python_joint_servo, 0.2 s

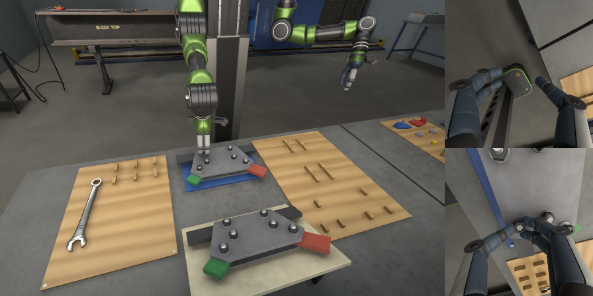R joints 6 19 60 1 -113 3, 517 -269 52, 10 -3 -99, 98 -15 10, 7, tips 0 -14 143, 12 13 146, -12 8 143. L joints 52 -6 108 40 -97 101, 349 451 164, -1 0 -100, 83 -56 0, 55, tips 0 37 146, 12 -35 146, -12 -36 146. Torso joints 843. Base. Camera 1085 -386 537, -73 24 -63, 29 96 4
right.servo_j([0.109, 0.328, 1.048, 0.017, -1.968, 0.050])
right.gripper.move(0.007)
right.move_thumb(0.000, -0.014, 0.143)
right.move_index(0.012, 0.013, 0.146)
right.move_middle(-0.012, 0.008, 0.143)
left.servo_j([0.912, -0.099, 1.886, 0.701, -1.701, 1.756])
left.gripper.move(0.055)
left.move_thumb(0.000, 0.037, 0.146)
left.move_index(0.012, -0.035, 0.146)
left.move_middle(-0.012, -0.036, 0.146)
torso.move(0.843)
base.move(0.000, 0.000, 0.000)

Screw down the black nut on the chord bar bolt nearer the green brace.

right.servo_j([0.191, 0.296, 1.094, 0.389, -1.873, 0.629])
right.gripper.move(0.000)
right.move_thumb(0.000, 0.016, 0.125)
right.move_index(0.012, -0.015, 0.131)
right.move_middle(-0.012, -0.010, 0.134)
left.servo_j([0.911, -0.098, 1.884, 0.701, -1.701, 1.756])
